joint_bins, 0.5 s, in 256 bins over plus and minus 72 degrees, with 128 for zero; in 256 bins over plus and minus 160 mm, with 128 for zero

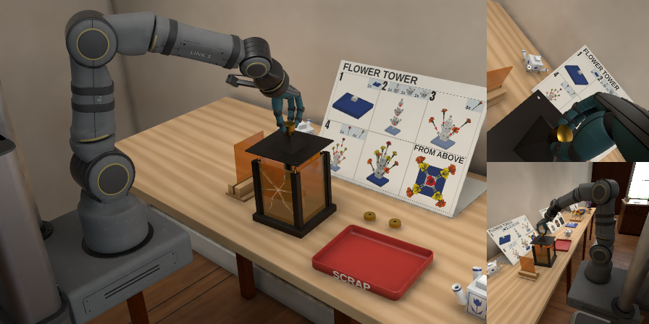R joints 6 0 -18 114 31 39 -52, 464 -112 238, 0 0 -100, 99 13 0, 21, tips 12 20 104, 20 52 105, 5 54 105. Torso joints 594. Base. Camera -400 -1030 793, 55 70 -45, 75 -66 -10

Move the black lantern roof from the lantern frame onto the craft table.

127 127 129 129 126 127 132 18 128 128 128 128 128 128 128 128 128 128 128 128 128
